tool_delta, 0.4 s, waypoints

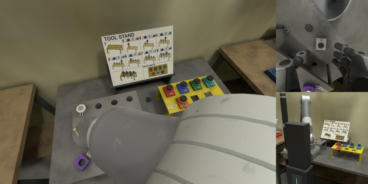R -153 686 121, -1 100 2, -53 1 -85, 75, tips 0 -51 175, 30 48 178, 0 48 178, -30 48 178. Base. Camera 839, 0 84 54, 100 0 0

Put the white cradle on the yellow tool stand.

R491496621500498500501t500500500i500501500m500501500r500501500 B500500500
